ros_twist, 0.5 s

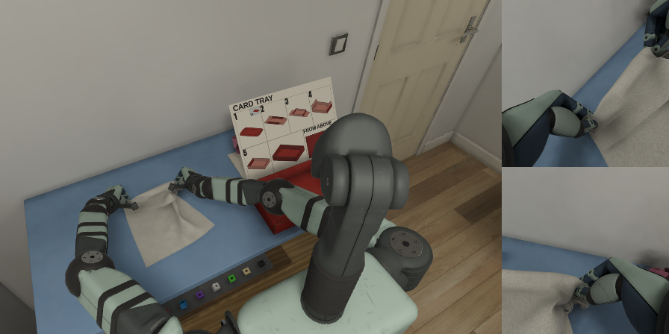R 737 66 30, 40 46 -80, 89 -41 20, 0, tips 13 33 105, 19 43 106, 4 39 106, -10 38 102. L 736 243 32, 19 -25 -95, -96 17 -24, 0, tips 13 -34 104, 18 -44 106, 4 -38 105, -10 -38 102. Base. Camera -87 206 911, 62 -33 -71, -47 -88 0

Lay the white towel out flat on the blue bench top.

right_twist: {linear: {x: 0.003, y: 0.000, z: -0.001}, angular: {x: 0.00, y: 0.00, z: 0.00}}
right_gripper: {position: 0.000}
right_thumb: {thumb_x: 0.000, thumb_y: 0.000, thumb_z: 0.000}
right_index: {index_x: 0.000, index_y: 0.000, index_z: 0.000}
right_middle: {middle_x: 0.000, middle_y: 0.000, middle_z: 0.000}
right_ring: {ring_x: 0.000, ring_y: 0.000, ring_z: 0.000}
left_twist: {linear: {x: 0.003, y: -0.002, z: -0.002}, angular: {x: 0.00, y: 0.00, z: 0.00}}
left_gripper: {position: 0.000}
left_thumb: {thumb_x: 0.000, thumb_y: 0.000, thumb_z: 0.000}
left_index: {index_x: 0.000, index_y: 0.000, index_z: 0.000}
left_middle: {middle_x: 0.000, middle_y: 0.000, middle_z: 0.000}
left_ring: {ring_x: 0.000, ring_y: 0.000, ring_z: 0.000}
cmd_vel: {linear: {x: 0.000, y: 0.000}, angular: {z: 0.000}}
